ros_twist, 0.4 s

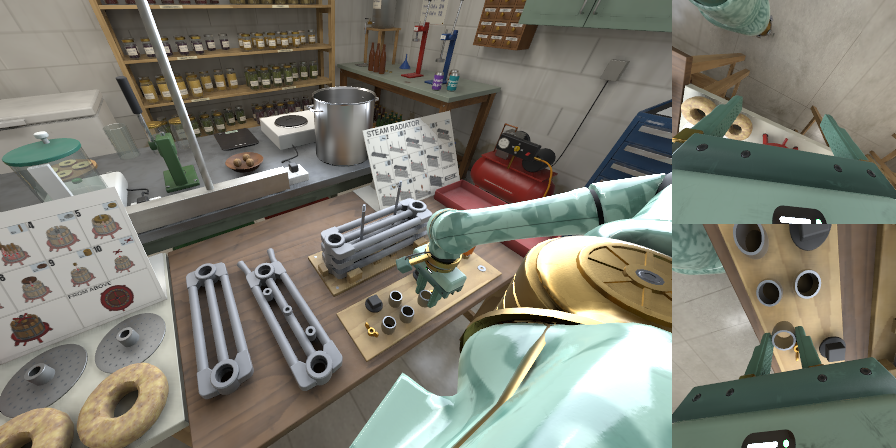R 233 -473 45, 0 1 -100, 94 -33 0, 32. L 298 399 289, -1 -1 -100, -1 100 -1, 110. Base. Head -46 40. Camera 137 -61 579, 53 -55 -65, -72 -69 0

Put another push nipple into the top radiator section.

right_twist: {linear: {x: 0.065, y: -0.088, z: 0.176}, angular: {x: 0.00, y: 0.00, z: 0.00}}
right_gripper: {position: 0.001}
left_twist: {linear: {x: 0.000, y: 0.000, z: 0.000}, angular: {x: 0.00, y: 0.00, z: 0.00}}
left_gripper: {position: 0.110}
cmd_vel: {linear: {x: 0.000, y: 0.000}, angular: {z: 0.000}}
head: {pan: 0.00, tilt: 0.00}
